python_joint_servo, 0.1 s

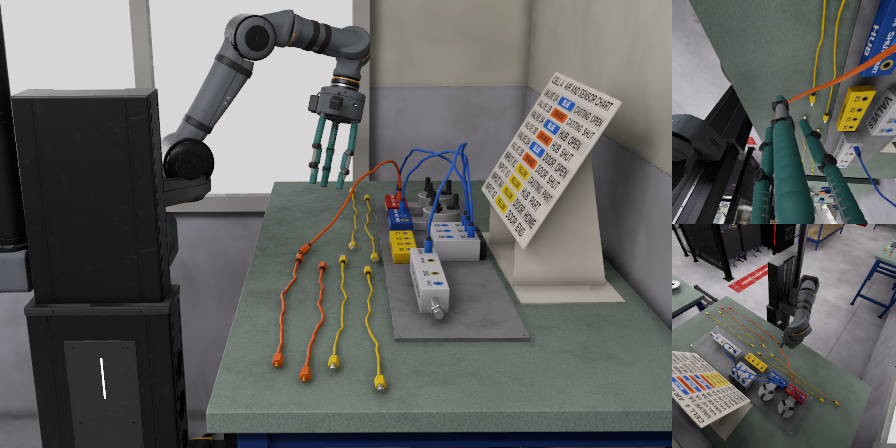R joints 47 19 25 81 -46 112 -136, 240 -409 999, -28 20 -94, 52 -79 -33, 52. Torso joints 684. Base. Camera -1540 -414 1444, 96 -1 -29, -1 -100 -1
arm.servo_j([0.818, 0.337, 0.438, 1.416, -0.810, 1.948, -2.367])
arm.gripper.move(0.052)
torso.move(0.684)
base.move(0.000, 0.000, 0.000)

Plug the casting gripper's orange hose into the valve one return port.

arm.servo_j([0.864, 0.310, 0.490, 1.456, -0.881, 2.001, -2.503])
